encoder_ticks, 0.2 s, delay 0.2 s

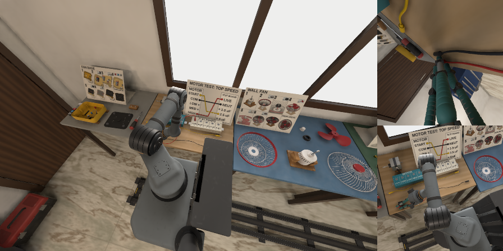R joints 43 56 85 124 82 68 -143, 390 -319 22, 84 -3 -54, -54 1 -84, 23. Torso joints 853. Base. Head -77 54. Camera -45 99 857, 13 -57 -81, -98 -22 0
2536,2690,3014,3458,2982,2827,419,23,853,0,0,2048,1168,2667

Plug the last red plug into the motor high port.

2536,2689,3019,3453,2986,2824,421,0,853,0,0,2048,1168,2667
